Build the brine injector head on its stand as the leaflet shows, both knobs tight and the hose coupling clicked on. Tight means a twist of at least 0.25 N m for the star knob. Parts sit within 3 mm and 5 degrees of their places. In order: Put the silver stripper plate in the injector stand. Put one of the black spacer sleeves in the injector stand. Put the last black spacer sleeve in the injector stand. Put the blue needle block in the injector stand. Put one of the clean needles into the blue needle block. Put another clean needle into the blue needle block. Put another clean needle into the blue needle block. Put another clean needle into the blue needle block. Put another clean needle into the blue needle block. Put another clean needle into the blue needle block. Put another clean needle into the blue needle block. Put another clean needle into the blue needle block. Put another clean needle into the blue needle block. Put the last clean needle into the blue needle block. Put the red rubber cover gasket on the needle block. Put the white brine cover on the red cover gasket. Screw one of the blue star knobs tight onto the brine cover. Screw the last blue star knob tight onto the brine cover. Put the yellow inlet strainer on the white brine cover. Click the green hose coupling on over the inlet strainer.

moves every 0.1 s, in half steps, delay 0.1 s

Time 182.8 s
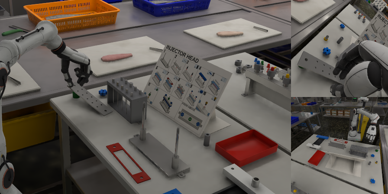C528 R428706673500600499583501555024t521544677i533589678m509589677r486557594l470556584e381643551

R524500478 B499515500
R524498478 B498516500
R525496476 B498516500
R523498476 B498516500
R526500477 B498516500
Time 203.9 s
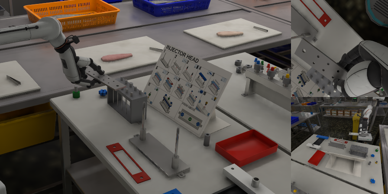C528 R461681646576536555480592466001t522560674i534584678m509581677r485561580l469560572e327642574

R531488463499506496500
R529490463497506499500
R528488461497506497500
R529486463497504497500
R522488473497504499500
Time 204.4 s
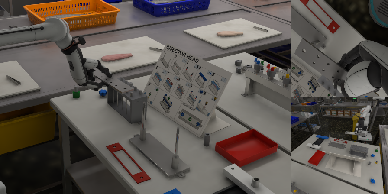C528 R470679636579535550480592466001t522560674i534584678m509581677r485561580l469560572e330642576

R513494482
R503496492
hold
hold
hold
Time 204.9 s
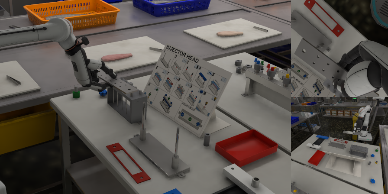C528 R473678632580536549480592465001t522560674i534584678m509581677r485561580l469560572e332642577

R504496494i497485495
R514496491
R525496486500502500500
R533496481
R539498479500502500500
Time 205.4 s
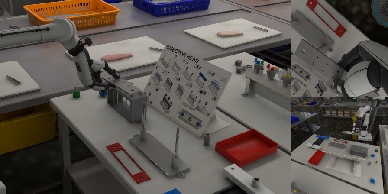C528 R478678630580536548480592466001t522560674i533584678m509581677r485561580l469560572e334642578

R538496477
R536494478500502500500
R536494478502504499500
R535494480
R535496480499502498500
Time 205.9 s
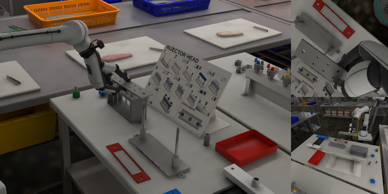C528 R489678624581536547478592467001t522560674i533584678m509581677r485561580l469560572e343643580

R535494478499502498500
R536494476500504500500
R538494475
R538494477502502499500
R539496479501502497500
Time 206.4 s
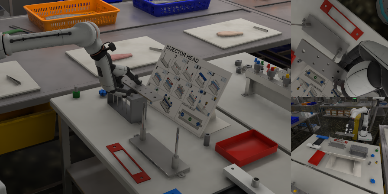C528 R500678618581536546477592468001t522560674i533584678m509581677r485561580l469560572e352645581

R537496479499504498500
R537496479500504500500
R538496481
R527496486
R515496490
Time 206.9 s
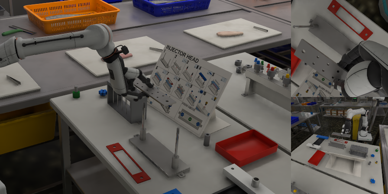C528 R511678613582537544475592469001t522560674i533584678m509581677r485561580l469560572e364649582

R504494494
R499496498499502498500
hold
hold
R497494499
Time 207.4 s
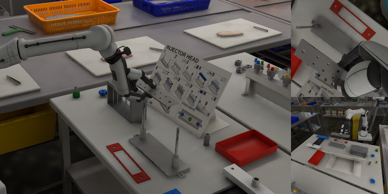C528 R513678612583536544476592470001t522560674i533584678m509581677r485561580l469560572e366649582

R497494499500500500500
R498496494
R500496489
R505498479501500502500m500494497
R508500469503500501500
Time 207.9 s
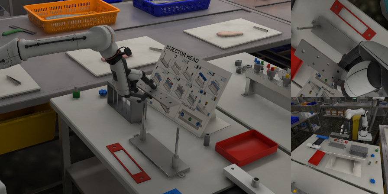C528 R513678611582536544476592470001t522560674i533584678m509581677r485561580l469560572e366650582

R511502462503500501500
R509502462503500501500
R510504464503500501500
R508506465503500501500
R509510467501500502500
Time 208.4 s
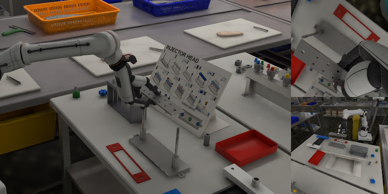C528 R517680601582536545474593473001t522560674i533584678m510581678r485561580l469560572e370651579

R508516471
R508522476
R505524479
R503524480500502500500
R501514485
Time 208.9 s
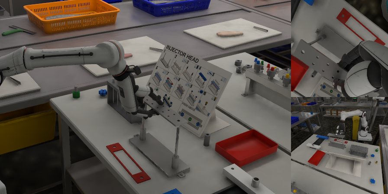C528 R520687594581537545473593474001t522560674i533584678m510582678r485561580l469560572e372652577

R499504492
hold
R496496500
hold
hold
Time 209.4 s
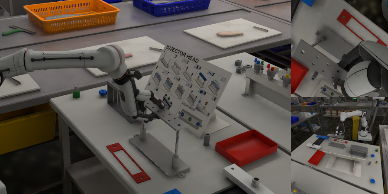C528 R521689592581537545473593474001t522560674i533584678m510582678r485561580l469560572e373653576

hold
hold
R494494502
hold
hold
hold
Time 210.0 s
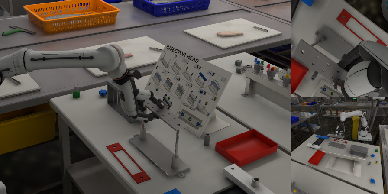C528 R521689593581537545472593474001t522560674i533584678m510582678r485561580l469560572e372652576

R496494500500498500500
R497496499
R497500497
R496502500
R496500500
R495498498
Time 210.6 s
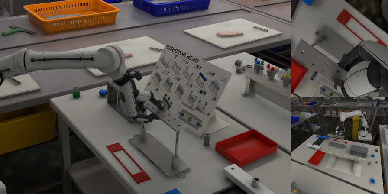C528 R521690593581537546472593474001t522560674i533584678m510582678r485561580l469560572e372652576

R497498497
R497498499
hold
R496496500
hold
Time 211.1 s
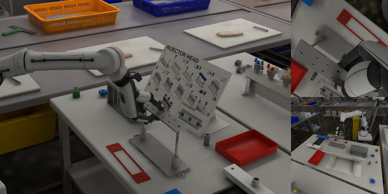C528 R521691592581537546473593474001t522560674i533583678m510582678r485561580l469560572e372652576

hold
R495494498
R492496497
R493498498
R496500500
R497500499
R495500498
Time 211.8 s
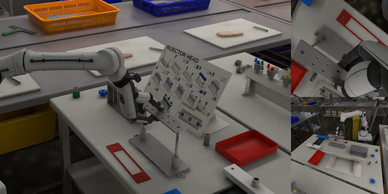C528 R520692592581537546473593474001t522560674i533584678m510582678r485561580l469560572e372652576

R495500498
hold
R497498499
Rt500511496i498485494m499494498
hold
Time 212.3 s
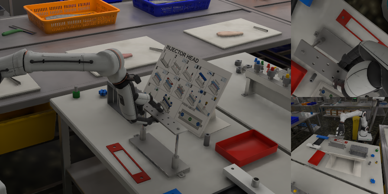C528 R520693592581537546473593474001t522560674i533584678m510581677r485561580l469560572e372652576

hold
hold
hold
R498496501
hold
hold
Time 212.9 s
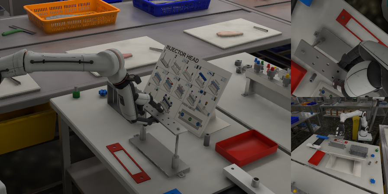C528 R520693592581537546472593474001t522560674i534584678m509581678r485561580l469560572e372652576

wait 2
R498496501
hold
R498498501497502499500
R496496500
R496496500
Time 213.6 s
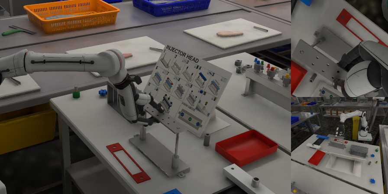C528 R521693592581537545472593474001t522560674i534583678m509582678r485561580l469560572e372652576

hold
hold
R497496499500502500500
hold
hold
hold
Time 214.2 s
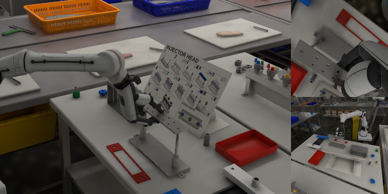C528 R521694592582537544472593474001t522560674i534583678m509582678r485561580l469560572e372652576

R497502499
R497508499
R498520501
R496526501
R496532500
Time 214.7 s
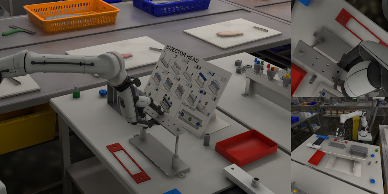C528 R521696592582537544472593474001t522560674i534583678m509582678r485561580l469560572e372652576

R495532498
R495530498
R495528498
R496530500
R496530500
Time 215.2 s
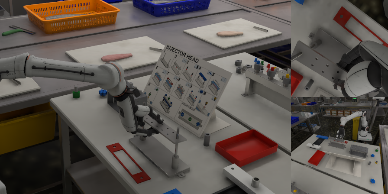C528 R521706592582537544472593474001t521560674i534582678m509582678r485561580l469560572e371652576

R496530500t502511496m500493497
R496528501
R496530501
R498528501
R497520499
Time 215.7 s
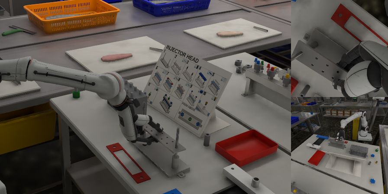C528 R521716592582537544472593474001t522560674i534583678m510582678r485561580l469560572e371652576

R497510499
R496502500
hold
hold
hold
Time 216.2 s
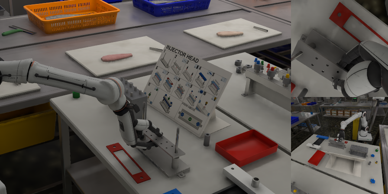C528 R521720592582537544472593474001t522560674i534583678m510582678r485561580l469560572e372652576

R497494499
hold
hold
R497494499
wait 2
R497496497500498500500
hold
R497500499501496502500
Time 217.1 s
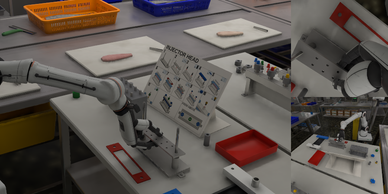C528 R521720592581537545472593474001t522560674i534583678m510581678r485561580l469560572e372652576

R497502499503494501500
R499504498503494501500
R499502498503496501500
R497500499503496501500
R497498499
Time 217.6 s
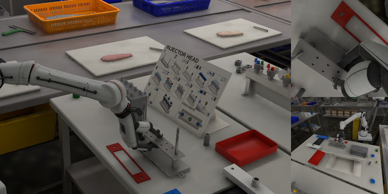C528 R521722592579537549472593476001t522560674i534583678m510582678r485561580l469560572e374653575

hold
hold
R498498501t501506498i498493498m499496498
Rt500499500i500499500m500499500
Ri500501500m500501500
